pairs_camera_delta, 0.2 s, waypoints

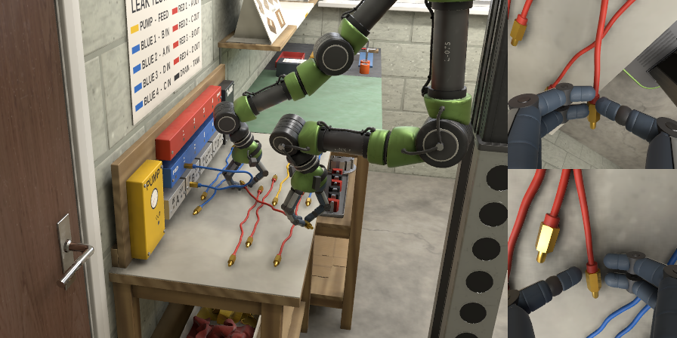R -29 58 1760, -8 92 38, -94 5 -33, 22, tips 0 -19 127, 12 20 131, -12 20 131. L 120 135 1432, -11 96 26, 91 -1 41, 3, tips 0 12 127, 12 -6 130, -12 -10 132. Base. Camera 1614, 2 -92 -40

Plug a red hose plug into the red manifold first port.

R: position x=-1 y=+4 z=+2 rotation rx=-0.2 ry=-0.1 rz=+0.2 grip=-6 thumb thumb_x=+0 thumb_y=+2 thumb_z=+3 index index_x=+0 index_y=-5 index_z=+0 middle middle_x=+0 middle_y=-5 middle_z=+0 | L: position x=-2 y=+0 z=+1 rotation rx=+0.0 ry=+0.0 rz=-0.1 grip=-3 thumb thumb_x=+0 thumb_y=-7 thumb_z=-3 index index_x=+0 index_y=+7 index_z=-5 middle middle_x=+0 middle_y=+9 middle_z=-6
